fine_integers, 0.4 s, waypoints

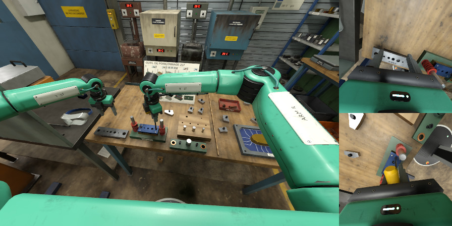R 534 106 155, 0 1 -100, -85 -53 0, 19. L 592 398 115, -1 0 -100, 8 -100 0, 68. Base. Head 3 46. Camera 137 6 610, 69 3 -72, 5 -100 0
53358,10580,15479,-27407,15196,62,1861,59235,39765,11467,31377,1245,-101,6763,0,0,0,510,7980

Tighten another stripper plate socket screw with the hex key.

53288,10535,15372,-18609,25254,90,1129,59230,39801,11451,31372,1244,-104,6763,2,-2,-3,525,7977
